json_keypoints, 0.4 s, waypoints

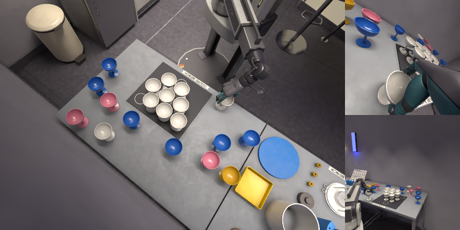R 422 531 98, 0 0 -100, 97 -22 0, 82, tips 15 -1 122, 24 97 121, 6 96 123, -8 30 75, -17 31 66. Base. Camera 940 718 981, -22 -27 -94, -85 52 5
{"arm": {"points": [422.5, 531.4, 217.8, 372.3, 542.7, 97.9, 472.2, 519.9, 97.7], "thumb": [15.3, -1.3, 122.3], "index": [23.6, 96.6, 121.2], "middle": [5.8, 95.7, 122.9], "ring": [-8.3, 30.4, 74.8], "little": [-16.9, 31.3, 66.0]}, "base": [0.0, 0.0, 0.000]}

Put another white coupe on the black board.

{"arm": {"points": [426.0, 502.3, 254.7, 384.8, 516.2, 134.7, 467.1, 488.2, 134.7], "thumb": [15.9, 8.0, 123.1], "index": [23.0, 90.9, 122.2], "middle": [5.8, 91.0, 123.0], "ring": [-8.2, 28.7, 68.4], "little": [-15.7, 30.6, 59.1]}}
